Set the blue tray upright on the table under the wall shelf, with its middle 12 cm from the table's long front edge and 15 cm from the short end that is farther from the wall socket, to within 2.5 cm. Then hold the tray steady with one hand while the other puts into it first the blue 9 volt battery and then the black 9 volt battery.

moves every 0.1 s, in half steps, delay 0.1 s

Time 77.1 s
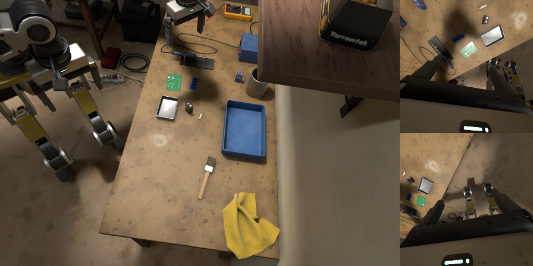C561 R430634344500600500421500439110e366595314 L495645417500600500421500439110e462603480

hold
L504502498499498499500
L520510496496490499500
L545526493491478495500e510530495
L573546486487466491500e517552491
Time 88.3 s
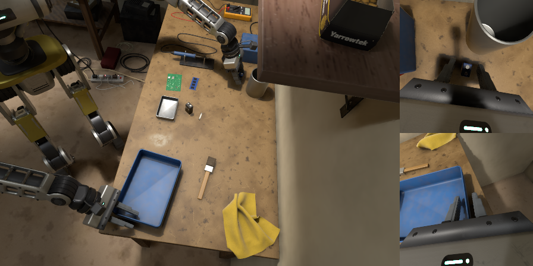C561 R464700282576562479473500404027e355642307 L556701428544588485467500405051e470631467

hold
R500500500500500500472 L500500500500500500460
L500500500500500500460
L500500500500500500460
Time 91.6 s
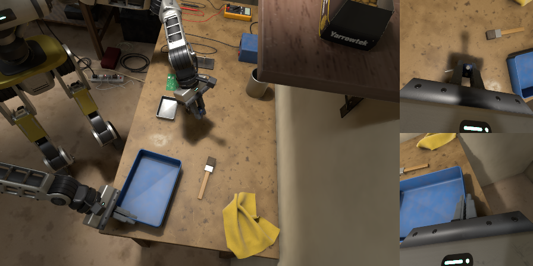C561 R464700282576562479473500404002e355642307 L510683364534588468432500426017e474636453

L436500413500518500500e503520432
L437500412500518500500e502518428
L437502412500516500500e497518424
L437502412499516499500
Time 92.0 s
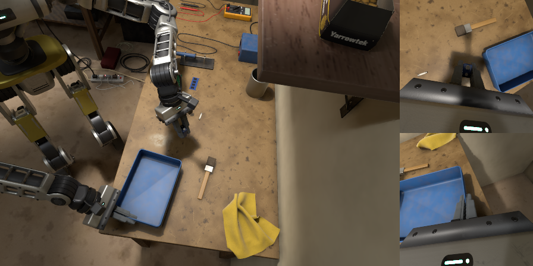C561 R464700282576562479473500404002e355642307 L497683345530588464423500436017e475642438

L436502413499518499500
L436508416500518500500
L444522426499512501500
L455538439499508501500
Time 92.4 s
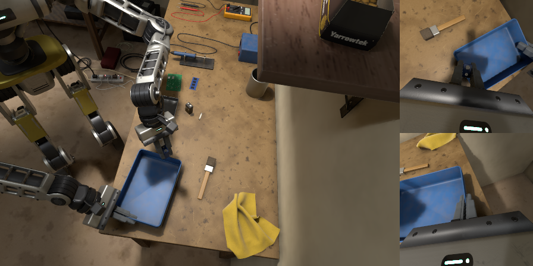C561 R464700282576562479473500404002e355642307 L483685327525588461416500446017e473645421

R500500500 L470550461
L484554479
L493550493
L499540499
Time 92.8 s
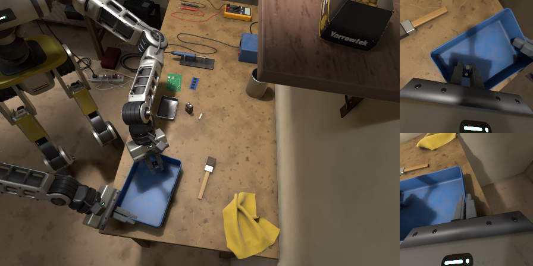C561 R464700282576562479473500404002e355642307 L478695319524588460415500448017e468650413

L501526501
L501516501
hold
L499502501
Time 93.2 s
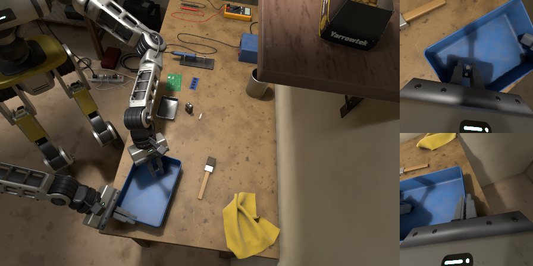C561 R464700282576562479473500404002e355642307 L478700319524588460415500448017e467653413

hold
L500502500
L500502500501500499522
hold
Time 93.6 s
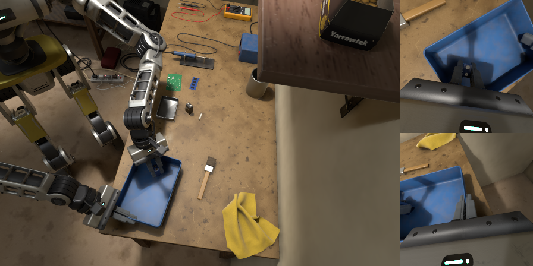C561 R464700282576562479473500404002e355642307 L478700319524588460415500448017e467653414

hold
hold
L500498500
L500488500
L500472500e510484501
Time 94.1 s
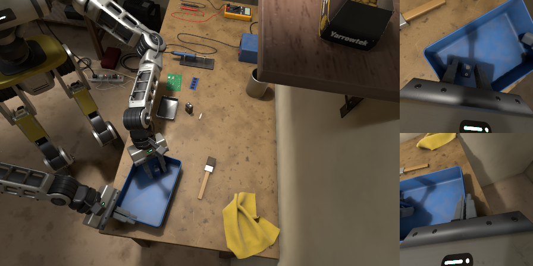C561 R464700282576562479473500404002e355642307 L478701319525588460415500448039e467653413

L501448501
L503430511500500500512
L514434541497498500500
L525452573494494497500
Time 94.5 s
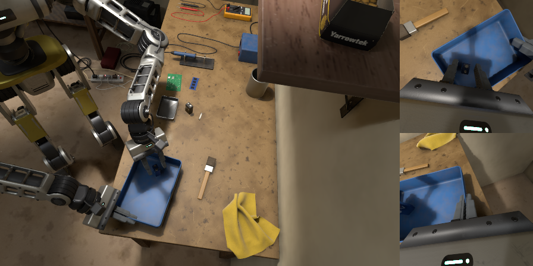C561 R464700282576562479473500404002e355642307 L478690320525588460415500448040e470649414

L533476591494492495500
L533494596494490495500
L535504598491490495500
L533506599491490495500
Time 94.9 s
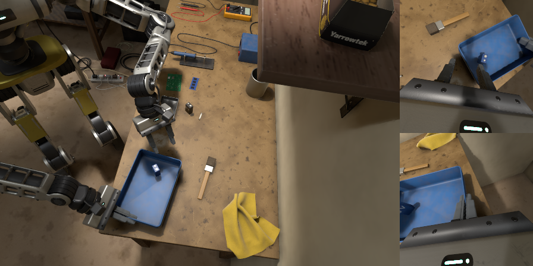C561 R464700282576562479473500404002e355642307 L484684338530585457418501443051e474646433

L533506599494490495500e497458609
L535506598494492495500
L537504598491492495500
L536504596491490495500
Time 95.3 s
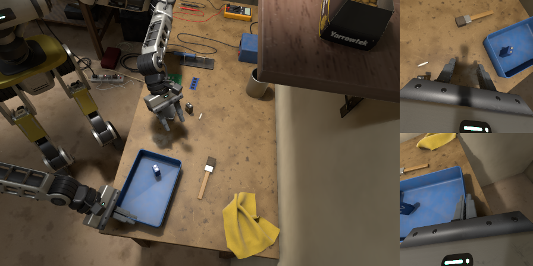C561 R464700282576562479473500404002e355641307 L491685359537581455422501438051e473638456

L533502591494490495500
L528502581496492496500
L522502564497496497500
L517502549499498499500
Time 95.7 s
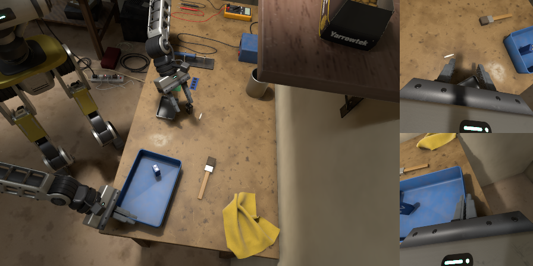C561 R464700282576562479473500404002e355641307 L498685379543577453426500433051e468623474

L511502532
L506502520
hold
hold
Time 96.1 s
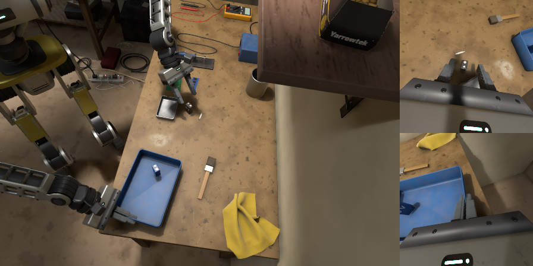C561 R464700282576562479473500404002e355641307 L501686387544577453427500432051e465616478

hold
L503510497
L505524494
L510542490
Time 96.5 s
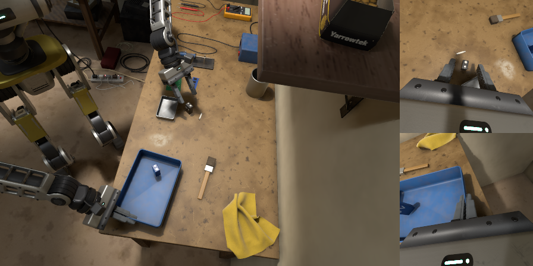C561 R464700282576562479473500404002e355641307 L501686387544577453427500432051e466616478

L512554484
L512554484
L511544488
L507528493
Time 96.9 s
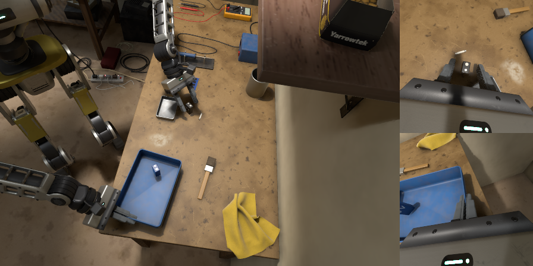C561 R464700282576562479473500404002e355641307 L503697384544577453427500432051e468624474

L503514497
L501506499
hold
L500500500
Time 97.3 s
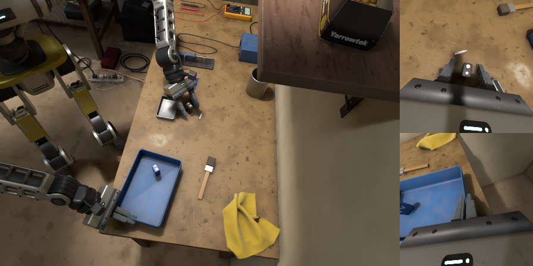C561 R464700282576562479473500404002e355641307 L504701383544577453427500432051e468627472

L500500500500500500460
L500500500500500500460
L500500500500500500460
L500500500500500500482
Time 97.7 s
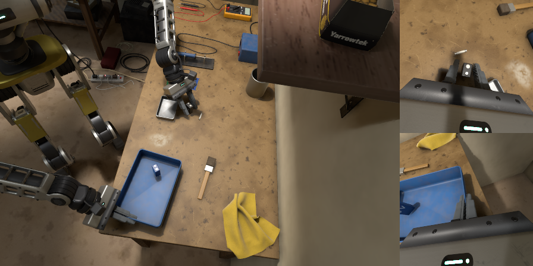C561 R464700282576562479473500404002e355641307 L504701383544577453427500432018e468627472

L500498500
L500490500
L500480500
L500470500
